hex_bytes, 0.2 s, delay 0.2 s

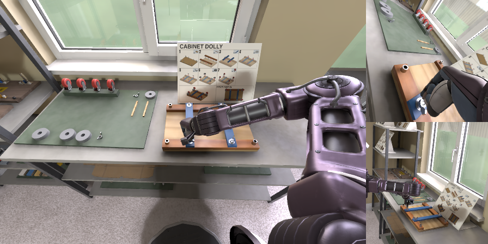R 13 486 345, -1 100 0, -49 0 87, 0, tips 18 37 68, 15 35 103, 5 37 62, -8 34 56, -19 33 50. Base. Head -15 49. Camera 558, 0 75 66, 100 0 0

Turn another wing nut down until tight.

7857A8804800800800FFF800800800800800800800800800800800800800800800800800800800800
